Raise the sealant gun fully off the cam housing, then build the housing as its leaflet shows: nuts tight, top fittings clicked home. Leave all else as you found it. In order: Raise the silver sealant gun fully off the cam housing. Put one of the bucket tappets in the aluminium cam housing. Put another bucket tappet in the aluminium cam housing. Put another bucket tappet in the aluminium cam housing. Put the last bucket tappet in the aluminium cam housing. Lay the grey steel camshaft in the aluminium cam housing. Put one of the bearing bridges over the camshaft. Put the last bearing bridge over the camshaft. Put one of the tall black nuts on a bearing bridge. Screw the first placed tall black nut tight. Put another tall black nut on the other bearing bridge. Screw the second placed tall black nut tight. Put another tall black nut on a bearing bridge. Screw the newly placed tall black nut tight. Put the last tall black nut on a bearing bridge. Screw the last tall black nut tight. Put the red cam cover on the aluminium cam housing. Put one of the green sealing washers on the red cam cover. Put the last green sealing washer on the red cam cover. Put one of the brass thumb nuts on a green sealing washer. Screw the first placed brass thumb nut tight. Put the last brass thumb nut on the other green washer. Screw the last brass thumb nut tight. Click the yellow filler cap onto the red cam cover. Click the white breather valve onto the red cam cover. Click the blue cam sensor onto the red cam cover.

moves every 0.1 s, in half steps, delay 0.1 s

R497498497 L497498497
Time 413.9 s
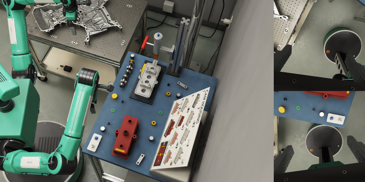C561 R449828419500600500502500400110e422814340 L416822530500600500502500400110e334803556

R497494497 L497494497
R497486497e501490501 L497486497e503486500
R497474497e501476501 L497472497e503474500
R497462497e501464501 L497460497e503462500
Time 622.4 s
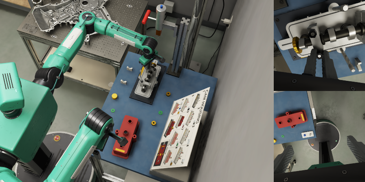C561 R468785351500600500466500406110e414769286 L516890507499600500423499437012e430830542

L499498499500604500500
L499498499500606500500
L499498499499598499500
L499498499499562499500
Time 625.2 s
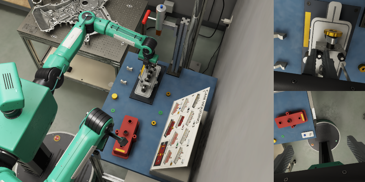C561 R468785351500600500466500406110e414769286 L516890508500600500589500455012e429830543

L499498499500608500500
L499498499500608500500
L497498500500608500500
L499498499500610500500
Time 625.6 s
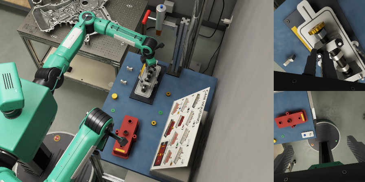C561 R468785351500600500466500406110e414769286 L516890508500600500533500406012e429830543

L499498499500610500500
L499498499500608500500
L499498499500608500500
L499498499500608500500
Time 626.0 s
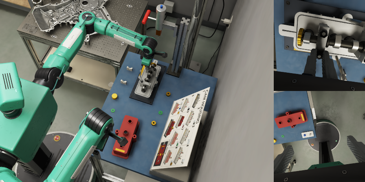C561 R468785351500600500466500406110e414769286 L516890507500600500456500410012e430830543

L499498499500608500500
L499496499500610500500
L499496499500608500500
L499496499500608500500
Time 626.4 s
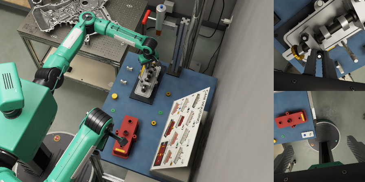C561 R468785351500600500466500406110e414769286 L516890507499600500405500468012e430831543

L497496500500602500500
L497496500500566500500
L497496500500518500515
L499496499500466500509
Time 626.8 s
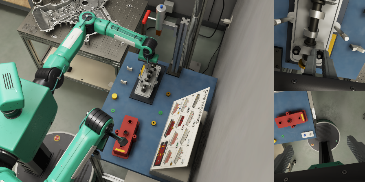C561 R468785351500600500466500406110e414769286 L516890507500600501405499533012e430830543

L499496499500426500500
L497498497500406500500
L497498500500404500500
L497498500500404500500
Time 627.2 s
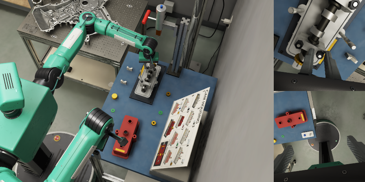C561 R468785351500600500466500406110e414769286 L516890507499600500400499491021e430831542

L496498499500404500500
L496498499500402500500
L497496500500404500500
L499496499500404500500
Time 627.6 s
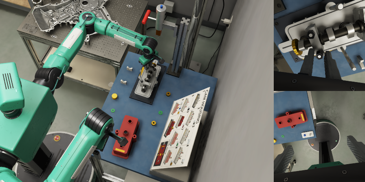C561 R468785351500600500466500406110e414769286 L516890507499600500430499429021e430831543

L497498497501404499500
L497498497501404499500
L496496499500412500500
L497496500500442500500
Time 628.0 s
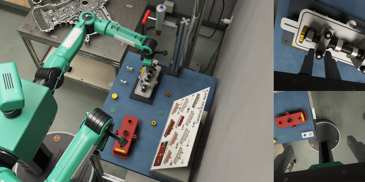C561 R468785351500600500466500406110e414769286 L516890507500600500492500400021e430830543

L497498500500484500479
L499498499500532500500
L497496497500566500500
L496496499499584499500
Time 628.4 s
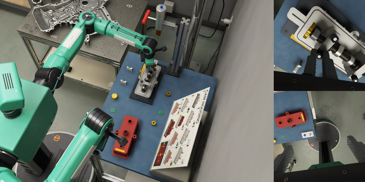C561 R468785351500600500466500406110e414769286 L516890508500600500508500400012e430831543

L496496499499588499500
L496496499500586500500
L496496499500584500500
L497496500500574500500
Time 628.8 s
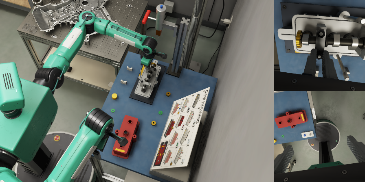C561 R468785351500600500466500406110e414769286 L516890507500600499449499414012e429830543

L497496500500564500500
L497496500500558500500
L497496500500558500500
L497496500500558500500
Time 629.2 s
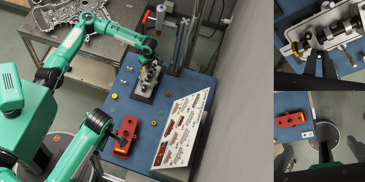C561 R468785351500600500466500406110e414769286 L516890507500600499414499448012e429830543

L497496500501554499500
L497496500501536499500
L497496500500516500500
hold
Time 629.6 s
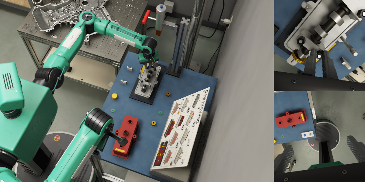C561 R468785351500600500466500406110e414769286 L516890507500600500402500480013e429830543

hold
L497496500500502500515
L497496500500502500509
hold
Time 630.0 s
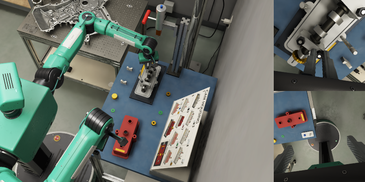C561 R468785351500600500466500406110e414769286 L516890507500600500402499482017e429830543

hold
L497494497
L497472494
L501446490500502500500
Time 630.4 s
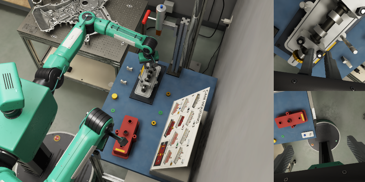C561 R468785351500600500466500406110e414769286 L516889507499600500402499482022e429830543

L515430470500508500500e532534484
L531430449499514499500e559564466
L548454426496518499500e580582447
L553488415496522501509
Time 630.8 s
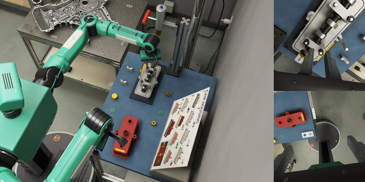C561 R468785351500600500466500406110e414769286 L520877502500600499401500488022e435836539

L560512411497524500500
L562522412496524499500e579544429
L566526422496524499500e572526430
L573522429496524499500e572518425
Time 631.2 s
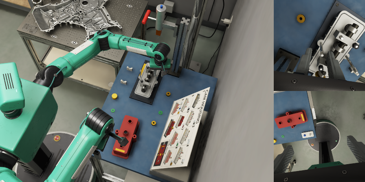C561 R469785351500600500466500406110e414769286 L532878484499600496400499504031e452850526

L577522436496526499500
L583522444496526499500
L590524451494524500500
L593526460494522500500
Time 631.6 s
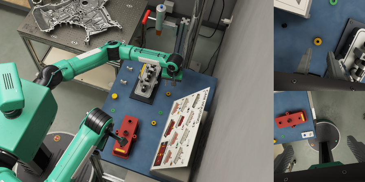C561 R468785351500600500466500406110e414769286 L549883470497600492403499523031e467853509

L592534464496522499500
L582540471497520497500
L564546478497514497500
L541546487500510497500
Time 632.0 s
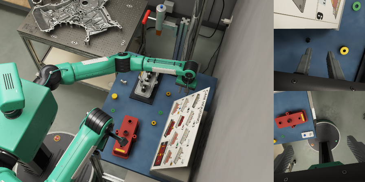C561 R468785351500600500466500406110e414769286 L568890463495599489407499538031e480849487

L517540494
L503530500
L497516503
L496504501
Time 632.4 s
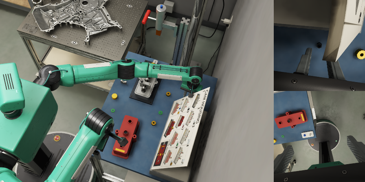C561 R468785351500600500466500406110e414769286 L574898460495599489409500542031e484848478

hold
hold
hold
hold
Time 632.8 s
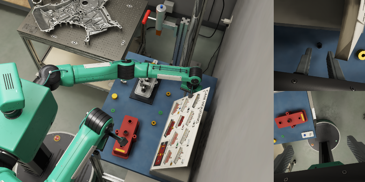C561 R468785351500600500466500406110e414769286 L574899461495599489409500542031e484849478

L494496500
hold
hold
hold
Le507488493
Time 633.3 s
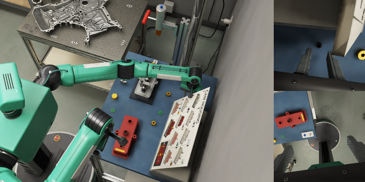C561 R468785351500600500466500406110e414769286 L574899461495599489409500542031e483849478

Le504482499
Le504476501
Le506474500
Le506472500
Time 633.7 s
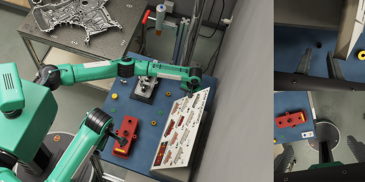C561 R468785351500600500466500406110e414769286 L574899461495599489409500542031e483846480

Le506474497
Le504476496
Le507474493
Le504476493
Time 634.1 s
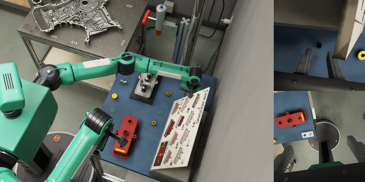C561 R468785351500600500466500406110e414769286 L574899461495599489409500542031e484841482

Le507474490
hold
Le508488486
hold
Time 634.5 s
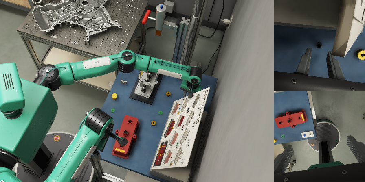C561 R468785351500600500466500406110e414769286 L574899461495599489409500542031e484836483

hold
hold
L491518494499496501500
L491538492499492501500
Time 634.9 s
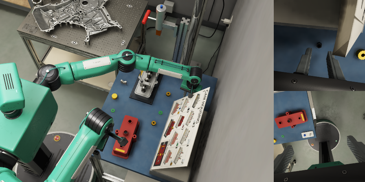C561 R468785351500600500466500406110e414769287 L574899461495599489409500542031e484835483

L494550492500492500500
L496546496500494500500
L496534499
L494520497
